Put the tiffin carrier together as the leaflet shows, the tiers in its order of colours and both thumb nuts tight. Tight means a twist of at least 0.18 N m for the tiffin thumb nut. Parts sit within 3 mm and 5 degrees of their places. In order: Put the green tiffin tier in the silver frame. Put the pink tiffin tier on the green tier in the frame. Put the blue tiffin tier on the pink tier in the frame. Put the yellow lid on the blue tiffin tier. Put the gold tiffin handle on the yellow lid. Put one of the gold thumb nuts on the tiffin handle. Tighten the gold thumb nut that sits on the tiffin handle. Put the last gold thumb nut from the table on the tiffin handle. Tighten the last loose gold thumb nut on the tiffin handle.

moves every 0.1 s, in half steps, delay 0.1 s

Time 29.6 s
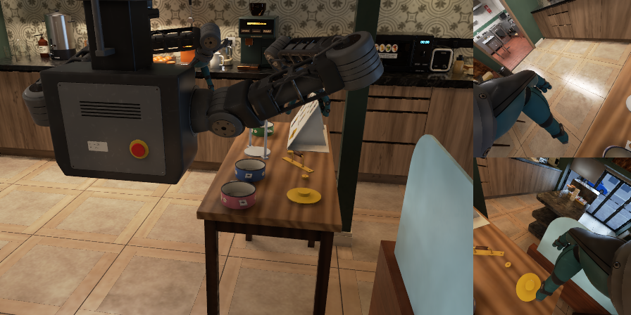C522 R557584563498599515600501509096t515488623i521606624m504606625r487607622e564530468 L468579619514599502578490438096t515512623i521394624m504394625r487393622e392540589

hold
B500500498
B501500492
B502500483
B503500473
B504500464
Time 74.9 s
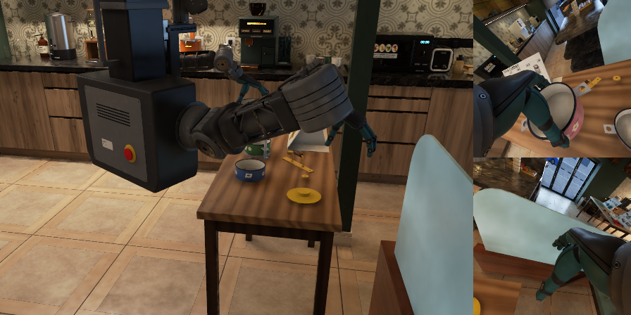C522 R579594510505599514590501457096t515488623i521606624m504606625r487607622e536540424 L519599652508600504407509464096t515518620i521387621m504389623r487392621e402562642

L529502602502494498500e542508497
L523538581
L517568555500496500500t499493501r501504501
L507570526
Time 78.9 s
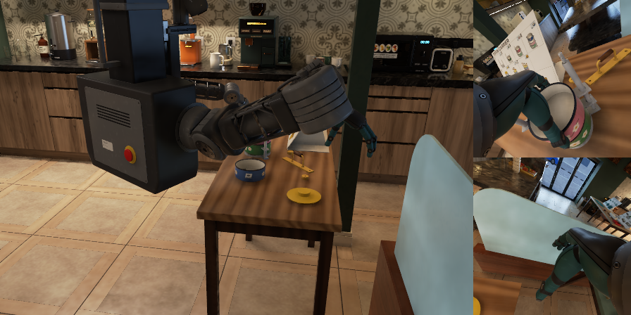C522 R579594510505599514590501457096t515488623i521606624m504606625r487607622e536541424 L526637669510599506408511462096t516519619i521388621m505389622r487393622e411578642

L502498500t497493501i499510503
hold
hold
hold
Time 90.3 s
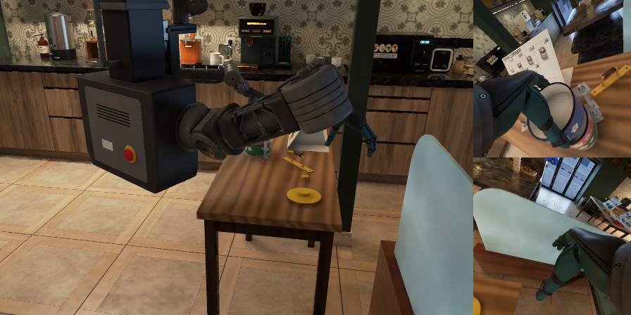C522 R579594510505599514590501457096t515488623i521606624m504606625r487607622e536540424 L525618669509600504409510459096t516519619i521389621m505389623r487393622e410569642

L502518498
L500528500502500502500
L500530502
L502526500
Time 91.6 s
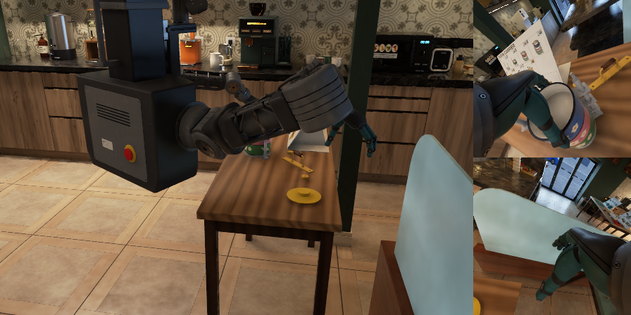C522 R579594510505599514590501457096t515488623i521606624m504606625r487607622e536540424 L526627669507600506409509460096t516519619i521388621m505389623r487393622e411571642

Lt500502499i500498499m500498499r500498499
Lt499504497i500497497m500496497r500496497
Lt500508495i500492493m500488490r500480487
L500502500500500500500t499516486i500483485m500485488r501480485
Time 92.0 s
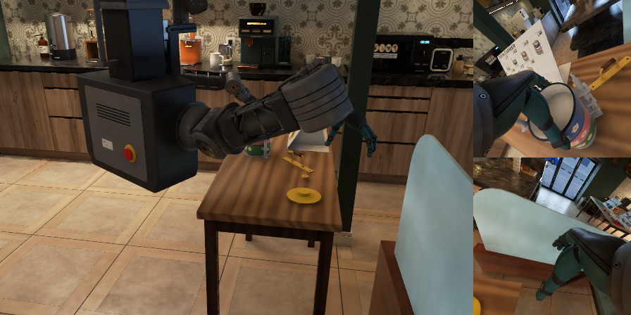C522 R579594510505599514590501457096t515488623i521606624m504606625r487607622e536540424 L526627669507600506409509460096t516522617i521386620m505386621r487390620e411571642

Lt499513488i500486488r501486489
L500500500t499507493m500491493r501494494
Lt499501498r500496496
hold
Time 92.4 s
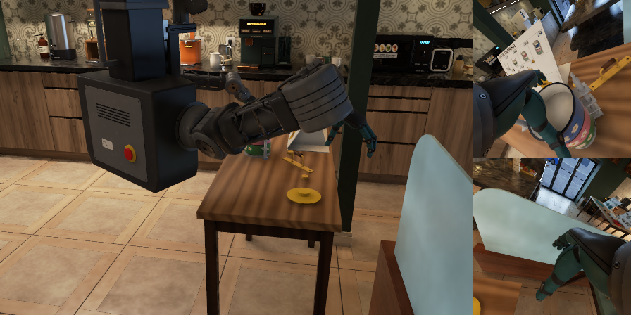C522 R579594510505599514590501457096t515488623i521606624m504606625r487607622e536540424 L526627669507600506409509460096t515536606i521371607m504370609r488370606e411572642

hold
hold
L500484500
L500458498
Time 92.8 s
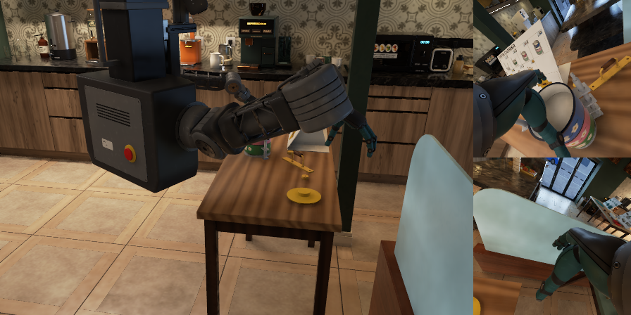C522 R579594510505599514590501457096t515488623i521606624m504606625r487607622e536540424 L526626669507600506409509460096t515536606i521370607m504369608r488369604e411571642

L502430492501504496500
L506410483504510493500e488466499
L513416458507516487500e480468500
L522440425511520480500e477480501
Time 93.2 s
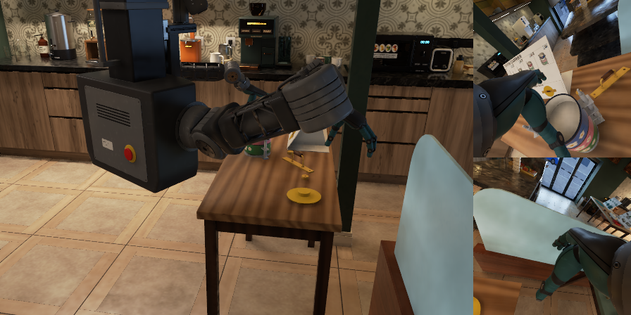C522 R579594510505599514590501457096t515488623i521606624m504606625r487607622e536540424 L527610665513599508407515466096t515536606i521370607m504369608r488369604e409565642

L528472398511522476500e481496502
L528490389514524474500
L528498391516526473500
L526502397516526473500
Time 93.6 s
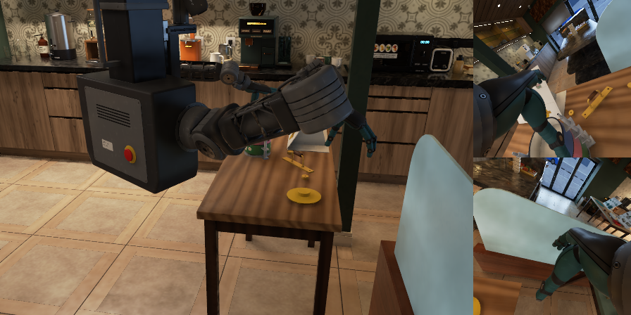C522 R579594510505599514590501457096t515488623i521606624m504606625r487607622e536540424 L534606642534593515408536486096t515536606i521370607m504369608r488369604e405566642

L528506400518526473500
L529508402520526476500
L532514399523526478500
L533518397526524483500e536544494
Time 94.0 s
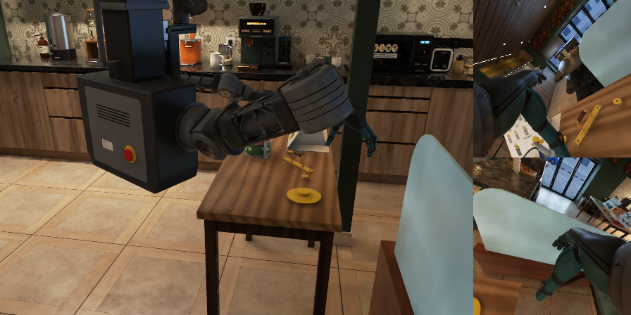C522 R579594510505599514590501457096t515488623i521606624m504606625r487607622e536540424 L541608622552583520414551509096t515536606i521370607m504369608r488369604e408575642

L532522392529524488500e547536490
L530524390532524493500e556526486
L530530390535522499500e565514481
L531540394535520508500e579500474
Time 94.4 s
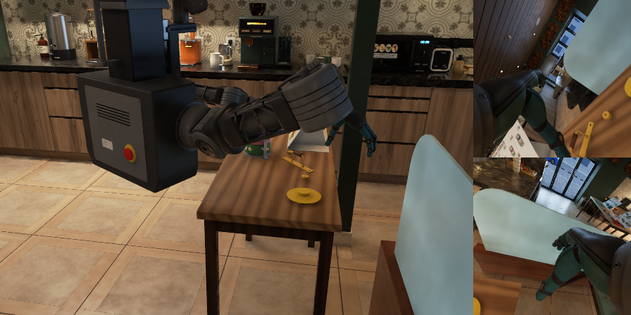C522 R579594510505599514590501457096t515488623i521606624m504606625r487607622e536540424 L547613600558576530420549534096t515536606i521370607m504369608r488369604e419580640

L532542399534518512500e587484468
L532548399533516515500
L531550396533514519500
L533552395532514523500
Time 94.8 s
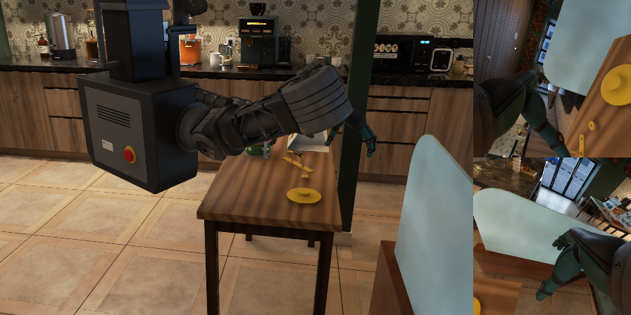C522 R579594510505599514590501457096t515488623i521606624m504606625r487607622e536540424 L553623579553574541420529552096t515536606i521370607m504369608r488369604e437577631

L534558399530514523500
L528566408528512522500
L520576427525510518500e565532436
L515582450521510515500e539574453
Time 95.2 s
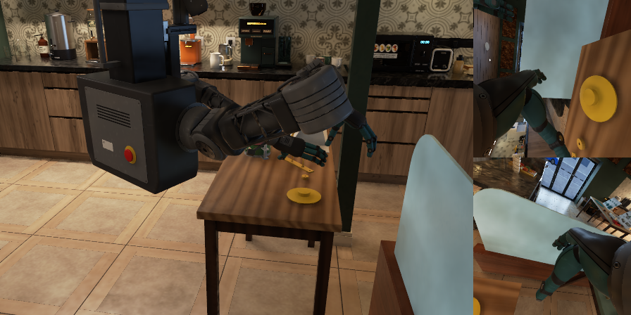C522 R579594510505599514590501457096t515488623i521606624m504606625r487607622e536540424 L558634564547572550421509561096t515536606i521370607m504369608r488369604e455577617

L508580473514508511500e515594470
L504560491e497582485
L500536500502502500500e491554496
L500516502e494526499
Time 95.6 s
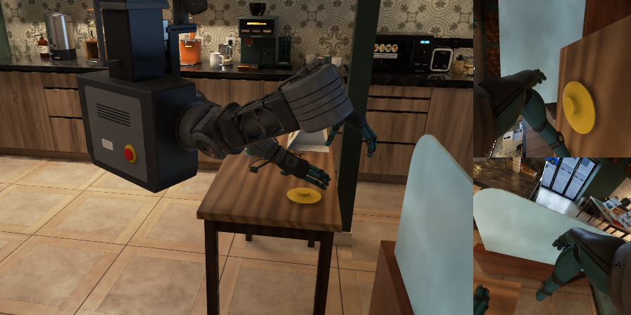C522 R579594510505599514590501457096t515488623i521606624m504606625r487607622e536540424 L559647561545571553424500565096t515536606i521370607m504369608r488369604e456593613

hold
hold
L500500500
hold
Lt501498503i499503504m499508503r500502501
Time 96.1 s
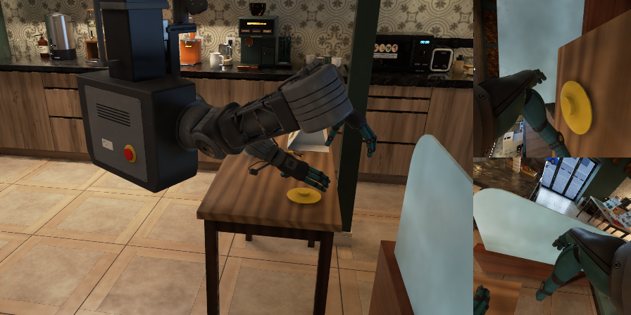C522 R579594510505599514590501457096t515488623i521606624m504606625r487607622e536540424 L559648561546571553424501565096t515536606i521370607m504369608r488369604e456593613

Lt503492509i497510510m499539507r499519508
Lt501483514i495520515m500572490r500565504
Lt500481513i495520513m502574467r502583478
Lt499483509i497515508m503548460r503567454
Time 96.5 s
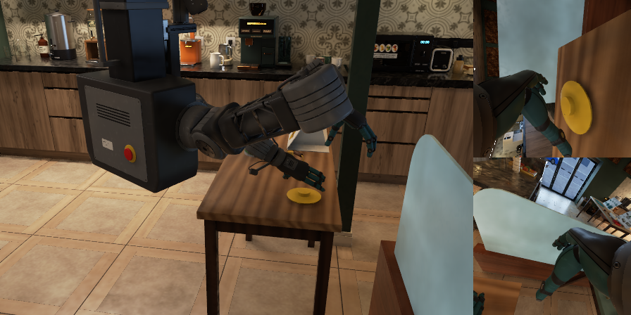C522 R579594510505599514590501457096t515488623i521606624m504606625r487607622e536540424 L559647561546571553424501565086t516519620i516389622m505447592r488444599e456593613

hold
Lt499495502m501505491
Lm500501498r500501494
L500502500t500490502i500506502
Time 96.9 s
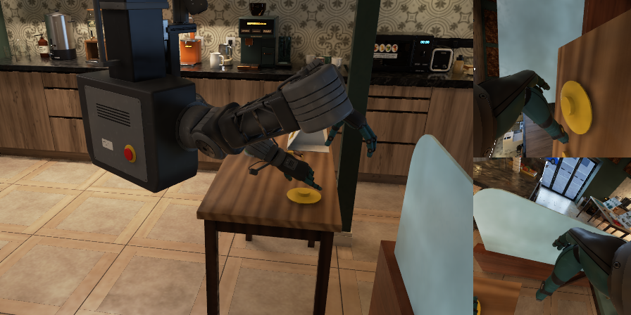C522 R579594510505599514590501457096t515488623i521606624m504606625r487607622e536540424 L559647561546571553424501565072t515512623i515394624m506457575r490460567e456593613

L500512500t500489502i499512502r500500499e498514498
L500524500t500493501e495530495
L500532500t500497500i500505500e492544492
L502532502t500498500i500503500e488550491
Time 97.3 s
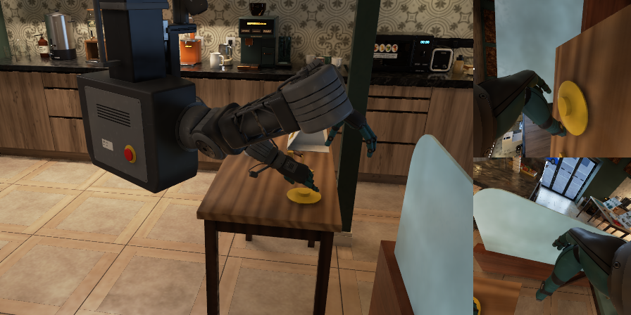C522 R579594510505599514590501457096t515488623i521606624m504606625r487607622e536540424 L559651561546571553424501565056t515503625i515406626m506456575r490460566e455598612

L502530502t500497500i500503500e488546491
L501524504t500497500e489534494
Lt500499500i500501500e495518495
L500504502502500500500t500494500i500507500m500500498r500500499
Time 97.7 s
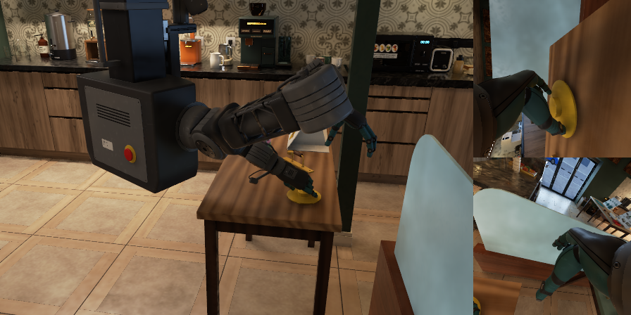C522 R579594510505599514590501457096t515488623i521606624m504606625r487607622e536540424 L560656561546571553424501565052t515499625i515408626m506456575r490460566e453605611

Lt500499500i500502500m500500499r501500500
Lt500492500i500509500m500500498r500500498
Lt500502500i500496500m500500501r500500501
Lt500491500i500510500
Lt500491500i501510500r500500501
Lt500491499i501509499
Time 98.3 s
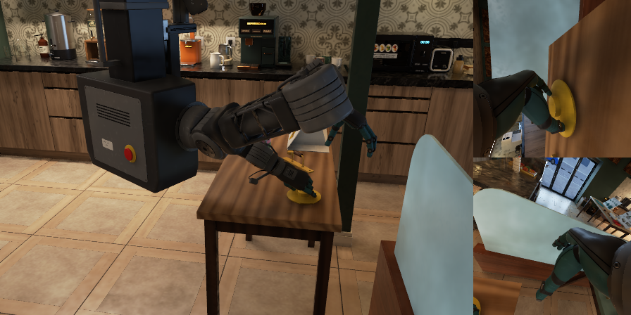C522 R579594510505599514590501457096t515488623i521606624m504606625r487607622e536540424 L560656561546571554424500565038t514491625i514418626m506456574r490460566e453605610

Lt501492500i501511500
Lt501491500i500512500
L500500500t501491500e497512497
L498490500t501490500i501501500e493520496
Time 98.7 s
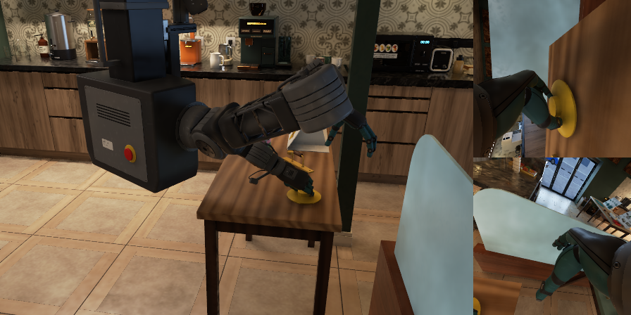C522 R579594510505599514590501457096t515488623i521606624m504606625r487607622e536540424 L560656561546571554424500565026t514483625i514427626m506456574r490460566e453606610

L498474500t501498499i501506499e490520498
L500462498t501492498i502513497m500500497r500500497e495514497
L502464498t500489497i502520495e497510497
L502474498t500485497m500500497r500500497e498506498
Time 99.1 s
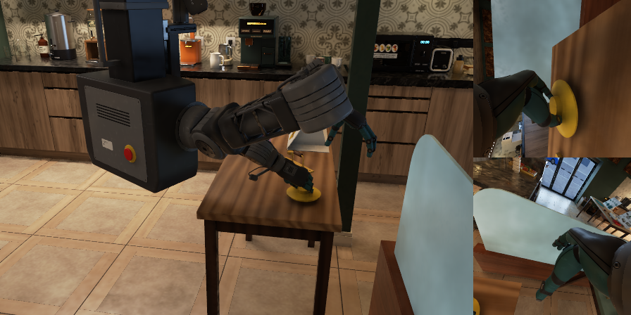C522 R579594510505599514590501457096t515488623i521606624m504606625r487607622e536540424 L560650561545571554424500565025t515483624i515429625m506456572r490460564e451609610

Lt501482497m500500497r500500497
Lm500500497
Lm500500497r500500497
Lm500500497r500500497
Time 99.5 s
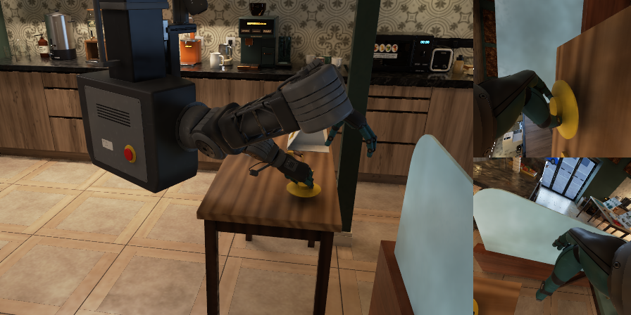C522 R579594510505599514590501457096t515488623i521606624m504606625r487607622e536540424 L560649561545571554424500565024t515483624i515430625m506456569r490460561e451610609

L499496504
L497482522500498500500m500500497r500499497
L493466543498496500500
L487452569498492502500m500500497
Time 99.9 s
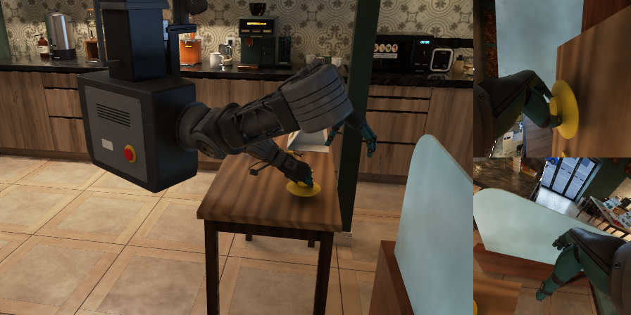C522 R579594510505599514590501457096t515488623i521606624m504606625r487607622e536540424 L559646563545571554423500564024t515483624i515430625m506456566r490459558e450608612

L481444586498490502500m500499498r500499499
L479438598498490502500
L476436603498488502500
L476438603500488502500e459460548
